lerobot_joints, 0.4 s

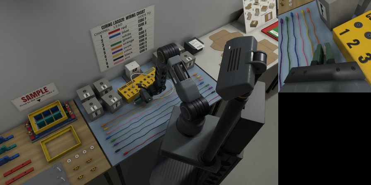R joints 43 53 121 94 59 7, 436 -129 46, 67 55 -50, 64 -77 0, 11. Torso joints 549. Base. Camera 79 667 1242, 24 -57 -78, -94 -34 -4
{"j1.pos": 42.8, "j2.pos": 53.0, "j3.pos": 121.2, "j4.pos": 94.4, "j5.pos": 59.2, "j6.pos": 6.6, "grip.pos": 11, "t1.pos": 548.5, "forward.pos": 0.0, "left.pos": 0.0, "turn_left.pos": 0.0}

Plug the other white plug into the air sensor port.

{"j1.pos": 43.7, "j2.pos": 40.4, "j3.pos": 124.9, "j4.pos": 88.0, "j5.pos": 60.4, "j6.pos": 15.3, "grip.pos": 0, "t1.pos": 548.6, "forward.pos": 0.3, "left.pos": 0.0, "turn_left.pos": 0.0}
